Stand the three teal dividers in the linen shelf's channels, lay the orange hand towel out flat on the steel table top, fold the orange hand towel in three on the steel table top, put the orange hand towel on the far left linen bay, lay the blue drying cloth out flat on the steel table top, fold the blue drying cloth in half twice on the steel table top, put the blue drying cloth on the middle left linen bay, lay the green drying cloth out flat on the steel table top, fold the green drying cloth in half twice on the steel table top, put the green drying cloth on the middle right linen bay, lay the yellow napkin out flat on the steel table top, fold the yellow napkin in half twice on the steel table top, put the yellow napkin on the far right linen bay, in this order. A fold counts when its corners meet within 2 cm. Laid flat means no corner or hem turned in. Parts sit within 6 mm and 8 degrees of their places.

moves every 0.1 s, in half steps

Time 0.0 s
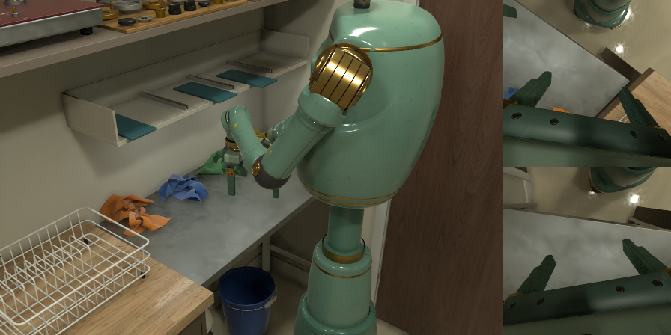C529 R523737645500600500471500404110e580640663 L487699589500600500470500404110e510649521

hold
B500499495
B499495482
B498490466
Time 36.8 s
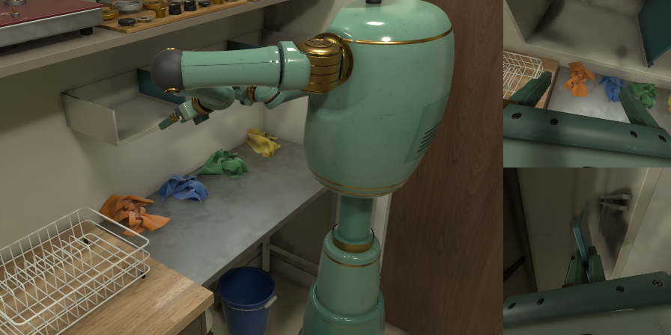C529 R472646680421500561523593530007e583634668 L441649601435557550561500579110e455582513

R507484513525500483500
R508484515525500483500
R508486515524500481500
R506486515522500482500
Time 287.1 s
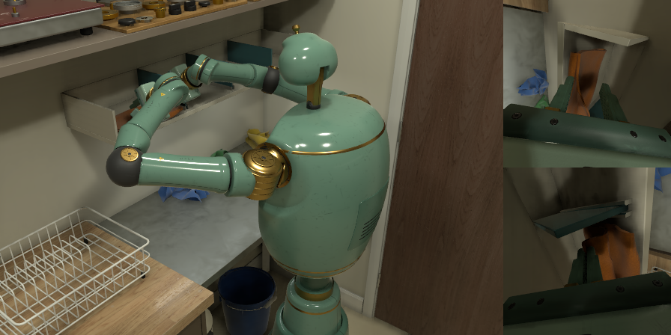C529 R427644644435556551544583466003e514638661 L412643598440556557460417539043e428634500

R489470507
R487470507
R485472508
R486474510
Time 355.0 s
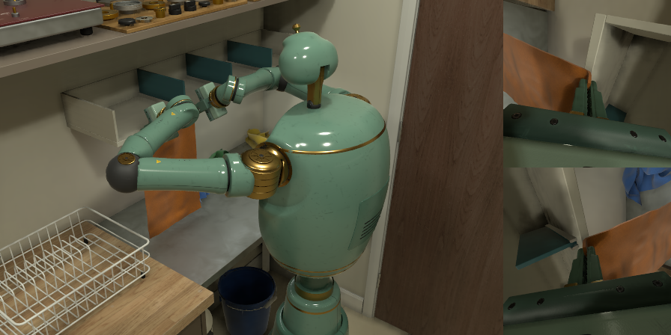C529 R447659642431553550543585469003e526640674 L415659602436553556460415535003e426640504

hold
hold
hold
hold
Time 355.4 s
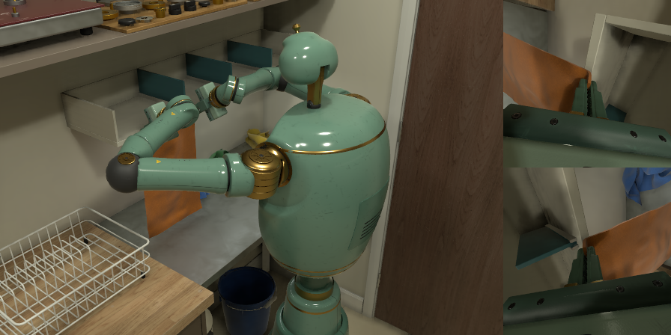C529 R447659642431553550543585469003e526640674 L415659602436553556460415535003e426640504

hold
hold
hold
hold
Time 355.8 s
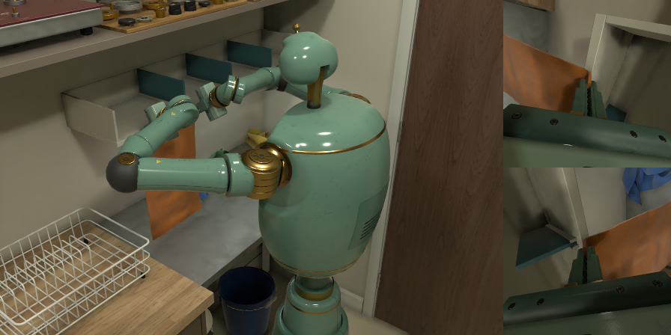C529 R447659642431553550543585469003e526640674 L415659602436553556460415535003e426640504

hold
hold
hold
hold
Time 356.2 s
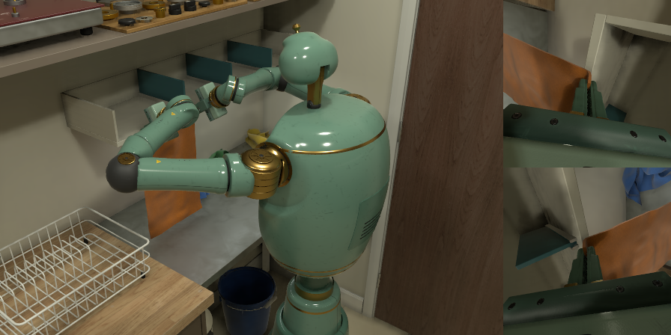C529 R447659642431553550543585469003e526640674 L415659602436553556460415535003e426640504

hold
hold
hold
hold
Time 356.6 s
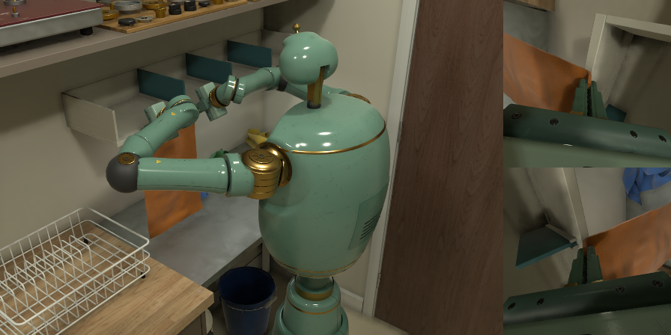C529 R447659642431553550543585469003e526640674 L415659602436553556460415535003e426640504

hold
hold
hold
hold
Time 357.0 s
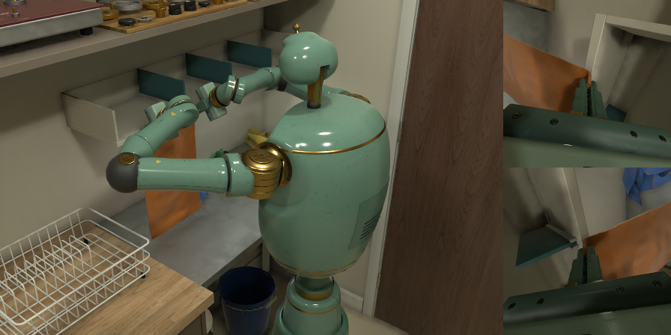C529 R447659642431553550543585469003e526640674 L415659602436553556460415535003e426640504

hold
hold
hold
hold
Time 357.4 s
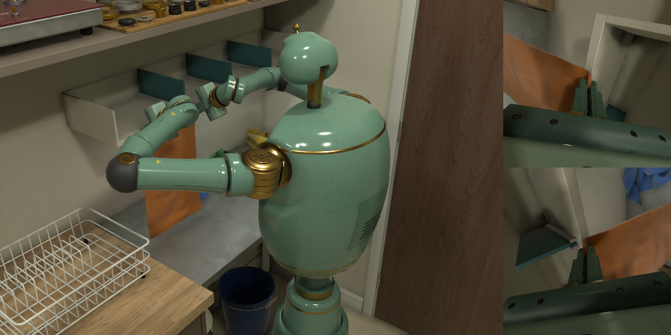C529 R447659642431553550543585469003e526640674 L415659602436553556460415535003e426640504

hold
hold
hold
hold
hold
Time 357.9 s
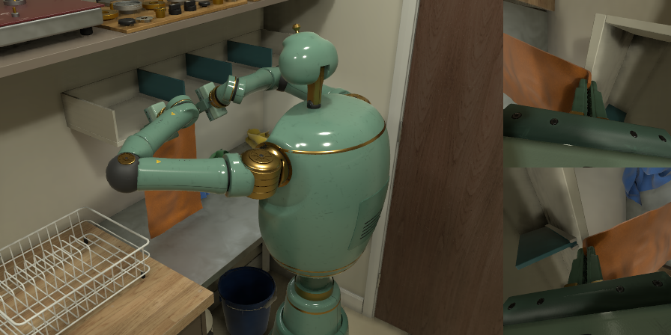C529 R447659642431553550543585469003e526640674 L415659602436553556460415535003e426640504

hold
hold
hold
R533514475493500489500 L532514473492500492500
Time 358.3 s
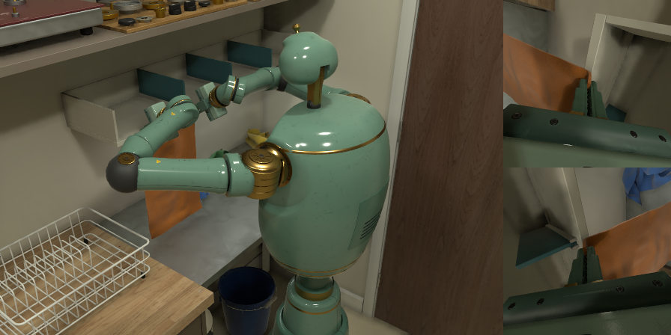C529 R447659642431553550543585469003e526640674 L415659602436553556460415535003e426640504

R564532451485500481500 L561532449483500482500
R560560452481500474500 L558562452478500477500
R541584467480500470500 L541588467477500473500
R533594475478500469500 L532596473474500470500
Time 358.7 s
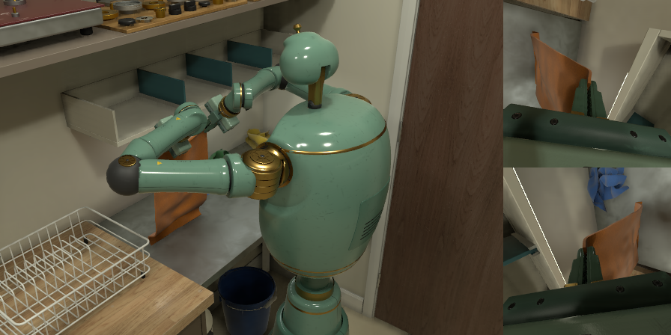C529 R459674633444572541558570458003e525639673 L427674592448572546446430547003e426640501

R539592474476500469500e496538501 L536592470474500470500
R552582462476500469500e496534499 L550584462474500472500
R562580451478500469500e495532497 L560580454474500472500
R563576449478500469500e495532497 L560576454474500472500
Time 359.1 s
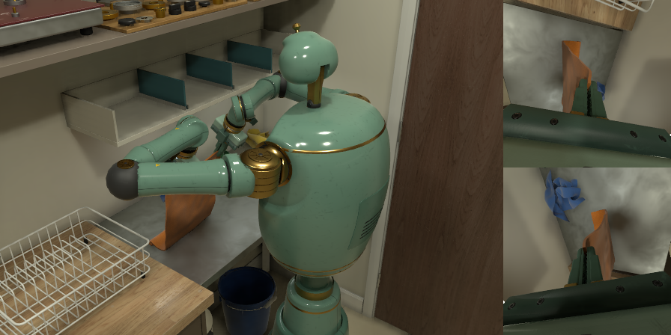C529 R471692624462588528571547448003e525646674 L438692584465588531433453558003e426643502

R560574454478500469500e498538499 L559576456474500472500
R557576457478500469500e498546499 L557576457474500472500
R555574455476500471500e500552498 L558572454474500472500
R556570455476500471500e503556495 L558570452474500472500
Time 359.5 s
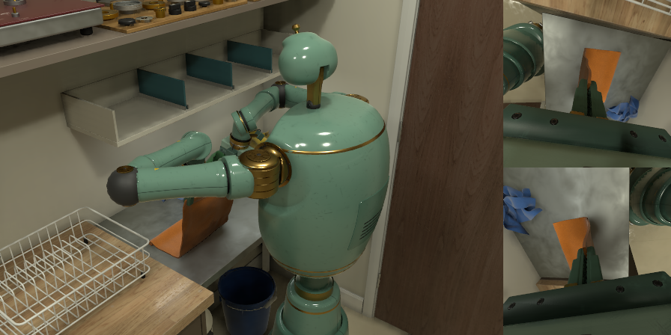C529 R483708615483598512579521442003e524656673 L450709575485598514426480564003e425648503

R555566455478500469500e505558495 L556566455474500472500
R549562458478500471500 L551562458477500473500
R543556466481500474500 L544556464479500474500
R532544473482500478500 L532544473480500478500
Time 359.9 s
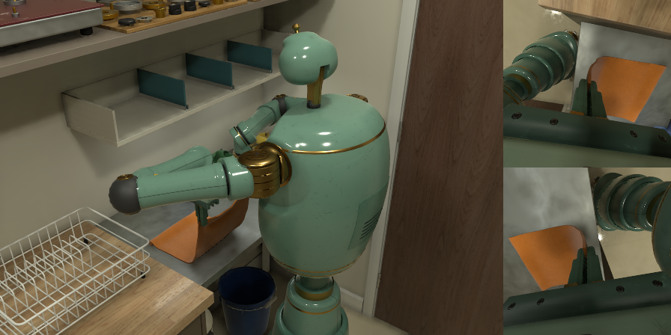C529 R493721607504600497581495441003e525667672 L461722566504600497425505566003e425655505

R524534479485500481500 L524532479483500484500
R514518490491500490500 L514518488491500490500
R505506497497500497500
hold
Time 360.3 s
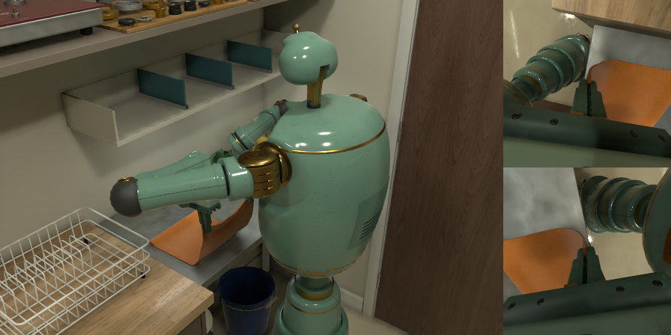C529 R495725605511599492580486442003e527672671 L463725564511599491425514565003e425657506

L500498500
hold
hold
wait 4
R500506500500500498500 L500506500498500499500
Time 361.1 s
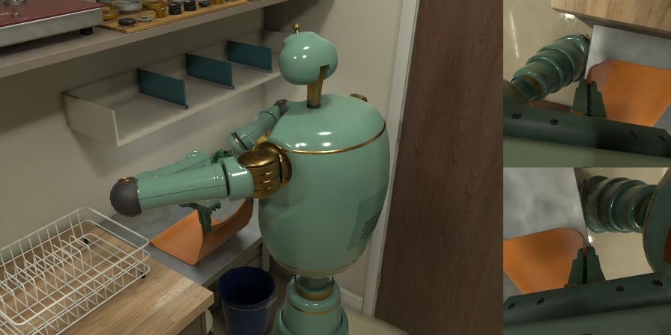C529 R495725605511599492580486442003e527672671 L463725564511599491425514565003e425657506

R500514500497500497500 L500514502497500497500
R497522503497500495500 L499522504497500495500
R493524506496500493500 L493524506495500495500
R490526509494500493500 L488526509494500493500
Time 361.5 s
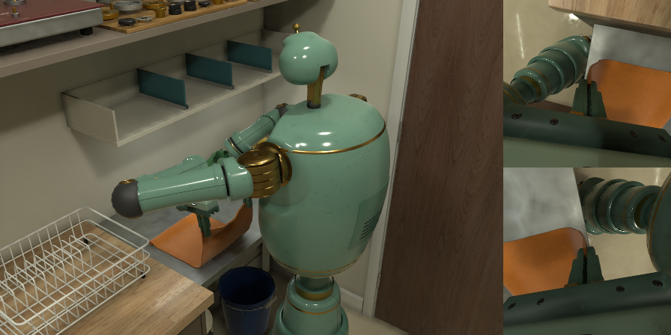C529 R494730605516598489579481442003e527675670 L462730565514598487426519565003e425660508

R485524514494500493500e511528495 L483524515494500493500
R478522520494500493500e509522494 L480518518494500493500
R476518521494500493500e503514495 L476516521495500495500
R474518521495500495500 L474516521495500495500
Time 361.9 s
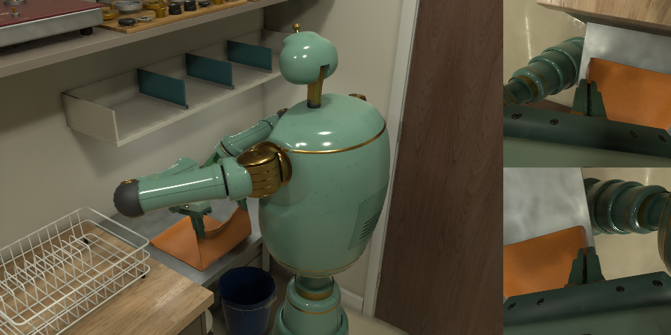C529 R489735610521597485578474443003e529680669 L457735570519597483427525564003e425662512

R474516519497500495500 L474518519497500495500
R474514519497500495500 L474516519497500495500
R474514519497500495500 L474514519495500495500
R474516521495500495500 L474514519495500495500
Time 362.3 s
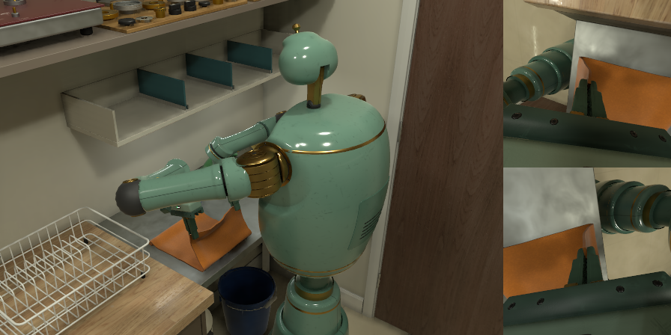C529 R483738614525595482577469444003e528682667 L451738574523595480428531563003e425664516

R474518521495500495500 L474516519497500495500
R476518519497500495500 L476518519497500495500
R477518516497500497500 L478518518495500497500
R477520516497500497500 L480520520495500497500
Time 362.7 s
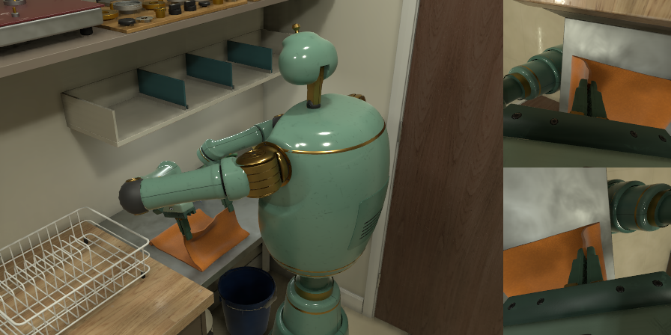C529 R478742618529593479576464445003e526683664 L446742578527593477429536561003e425667522

R478524518497500497500 L480524520497500497500
R480526518497500497500 L478526518497500497500
R480526520497500497500 L477528516497500497500
R482526517497500497500 L479528516497500497500
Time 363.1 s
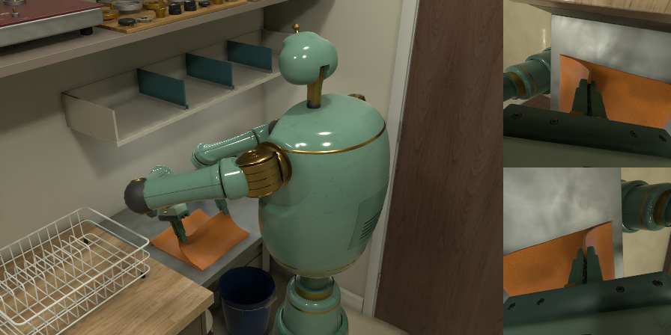C529 R473748622532592476575460447003e523685660 L441748582530592474431540560003e427670528

R483528515499500496500 L481528515497500497500
R483530513499500496500 L485530514497500497500
R485530512 L486528512
R486530512498500499500 L488528509498500499500
